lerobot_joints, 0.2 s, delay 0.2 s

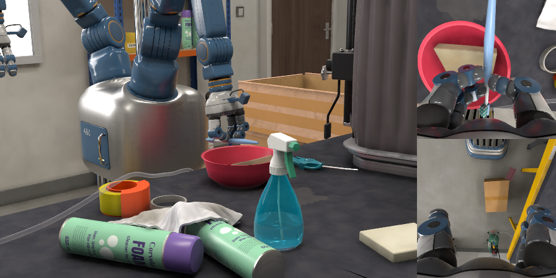R joints -24 34 6 96 -23 62 -47, 447 8 302, 0 0 -100, 0 100 0, 115, tips 0 -72 116, 15 70 117, -15 70 117. L joints 60 10 -26 140 2 -1 101, 54 504 128, -2 20 -98, 99 12 0, 3, tips 0 14 106, 16 -12 110, -15 -11 109. Torso joints 179. Camera 910 1520 429, -60 -77 -22, -79 62 -2
{"right_j1.pos": -24.3, "right_j2.pos": 34.2, "right_j3.pos": 5.6, "right_j4.pos": 96.1, "right_j5.pos": -23.4, "right_j6.pos": 62.2, "right_j7.pos": -47.5, "right_grip.pos": 100, "right_thumb_x.pos": 0.0, "right_thumb_y.pos": -71.6, "right_thumb_z.pos": 115.8, "right_index_x.pos": 15.3, "right_index_y.pos": 70.4, "right_index_z.pos": 117.4, "right_middle_x.pos": -15.3, "right_middle_y.pos": 70.4, "right_middle_z.pos": 117.4, "left_j1.pos": 60.0, "left_j2.pos": 10.0, "left_j3.pos": -25.6, "left_j4.pos": 140.1, "left_j5.pos": 2.0, "left_j6.pos": -0.6, "left_j7.pos": 101.0, "left_grip.pos": 2, "left_thumb_x.pos": 0.0, "left_thumb_y.pos": 13.7, "left_thumb_z.pos": 106.2, "left_index_x.pos": 15.7, "left_index_y.pos": -12.3, "left_index_z.pos": 109.7, "left_middle_x.pos": -15.0, "left_middle_y.pos": -10.7, "left_middle_z.pos": 108.9, "t1.pos": 179.4}

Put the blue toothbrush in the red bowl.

{"right_j1.pos": -24.3, "right_j2.pos": 34.3, "right_j3.pos": 5.6, "right_j4.pos": 96.1, "right_j5.pos": -23.4, "right_j6.pos": 62.1, "right_j7.pos": -47.5, "right_grip.pos": 100, "right_thumb_x.pos": 0.0, "right_thumb_y.pos": -71.6, "right_thumb_z.pos": 115.8, "right_index_x.pos": 15.3, "right_index_y.pos": 70.4, "right_index_z.pos": 117.4, "right_middle_x.pos": -15.3, "right_middle_y.pos": 70.4, "right_middle_z.pos": 117.4, "left_j1.pos": 81.9, "left_j2.pos": 8.5, "left_j3.pos": -13.0, "left_j4.pos": 144.5, "left_j5.pos": -17.3, "left_j6.pos": -8.9, "left_j7.pos": 110.9, "left_grip.pos": 0, "left_thumb_x.pos": 0.0, "left_thumb_y.pos": 10.8, "left_thumb_z.pos": 104.0, "left_index_x.pos": 15.5, "left_index_y.pos": -7.7, "left_index_z.pos": 106.0, "left_middle_x.pos": -15.1, "left_middle_y.pos": -8.5, "left_middle_z.pos": 107.3, "t1.pos": 179.8}
